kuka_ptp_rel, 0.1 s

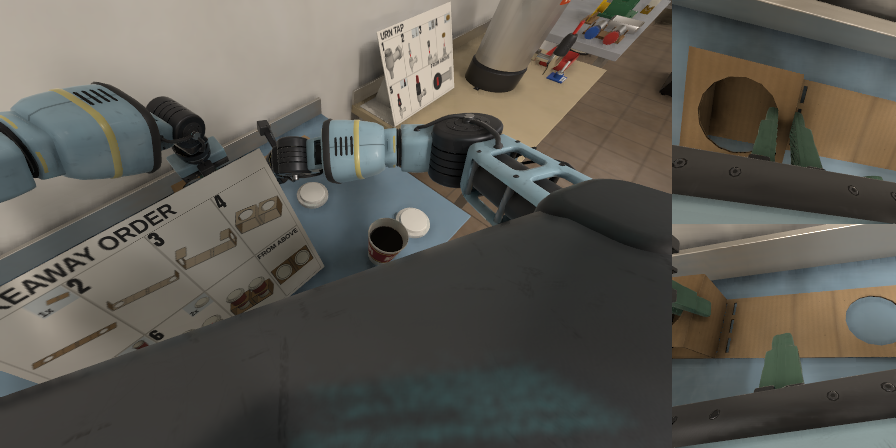R joints 96 16 -95 78 -141 40 53, 656 23 56, 63 40 -66, 53 -84 0, 0. L joints 119 13 -124 61 -83 60 72, 662 155 58, 24 11 -96, 38 -92 -1, 15. Torso joints 444. Base. Head -19 59. Camera 157 -22 521, 49 -17 -86, -33 -94 0

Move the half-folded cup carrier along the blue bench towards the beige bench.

R: PTP_REL {A1 1.31, A2 3.89, A3 0.54, A4 4.86, A5 1.39, A6 1.45, A7 -0.46}
L: PTP_REL {A1 -0.52, A2 -0.17, A3 -0.03, A4 -0.49, A5 0.06, A6 -0.12, A7 -0.24}
L: GRIP(7.2)
SET_torso({t1 1.6})
